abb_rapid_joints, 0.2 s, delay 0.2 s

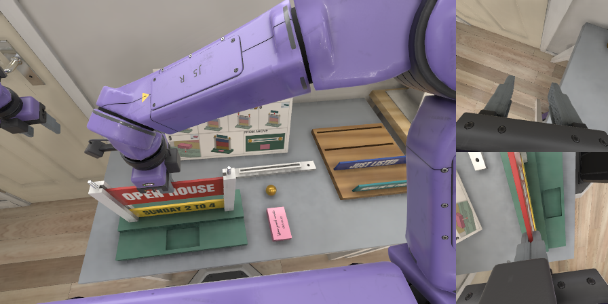R joints 144 -6 65 101 125 73 -32, 324 106 970, 0 0 -100, -100 -1 0, 5. L joints 150 64 22 97 -61 -76 -129, 545 467 943, 28 15 -95, 17 -98 -11, 54. Torso joints 680. Base. Head -6 56. Camera 121 -7 1384, 56 -6 -83, -10 -99 0
T_ROB_R: MoveAbsJ [143.6,-5.8,64.8,101.3,125.1,72.5,-31.8], vmax, fine, tool0;
T_ROB_R: g_MoveTo 5.1;
T_ROB_L: MoveAbsJ [150.4,63.6,21.8,97.1,-61.2,-76.3,-128.6], vmax, fine, tool0;
T_ROB_L: g_MoveTo 54.4;
Set_torso [679.9];
Set_base [0.0,0.0,0.0];
Set_head [-5.9,56.0];

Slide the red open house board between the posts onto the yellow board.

T_ROB_R: MoveAbsJ [140.6,-8.3,62.2,103.1,124.2,65.8,-27.6], vmax, fine, tool0;
T_ROB_R: g_MoveTo 0.0;
